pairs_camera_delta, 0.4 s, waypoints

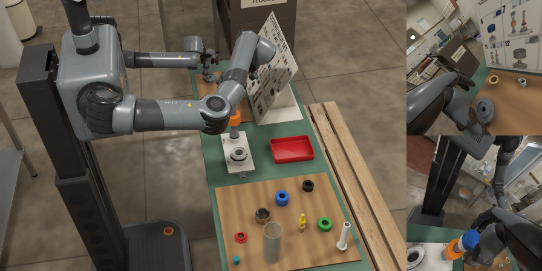R 107 -150 1656, 8 71 70, -92 -22 32, 52, tips 16 12 124, 27 81 125, 6 82 124, -13 40 66. L 29 -296 2071, 8 71 70, -39 67 -63, 96, tips 17 13 122, 29 -106 123, 6 -107 124, -13 -41 67. Base. Camera 1310, -8 -71 -70

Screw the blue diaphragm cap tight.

R: position x=-1 y=+1 z=-2 rotation rx=+0.0 ry=+0.1 rz=+0.1 grip=-6 thumb thumb_x=+0 thumb_y=+5 thumb_z=+0 index index_x=+0 index_y=-6 index_z=+0 middle middle_x=+0 middle_y=-5 middle_z=+0 ring ring_x=+0 ring_y=+0 ring_z=+0 | L: position x=+0 y=+0 z=-2 thumb thumb_x=+0 thumb_y=+0 thumb_z=+0 index index_x=+0 index_y=+0 index_z=+0 middle middle_x=+0 middle_y=+0 middle_z=+0 ring ring_x=+0 ring_y=+0 ring_z=+0
